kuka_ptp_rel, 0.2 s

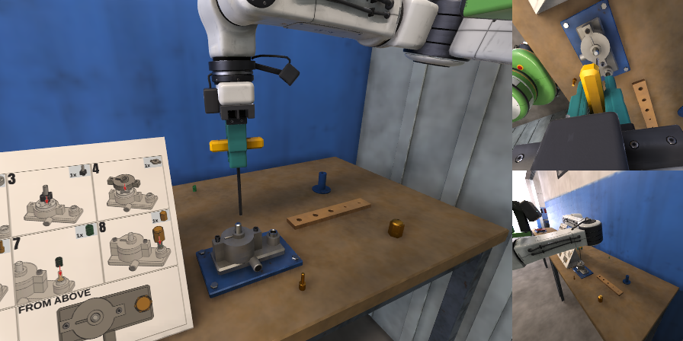R joints 16 98 -82 112 101 -95 14, 753 269 227, 0 0 -100, 99 -13 0, 20. Torso joints 400. Base. Camera 356 364 364, 88 -29 -37, -31 -95 -2

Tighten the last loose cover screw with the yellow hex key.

PTP_REL {A1 -0.45, A2 -0.51, A3 0.30, A4 -0.22, A5 -0.36, A6 -0.50, A7 -7.92}
GRIP(0.1)
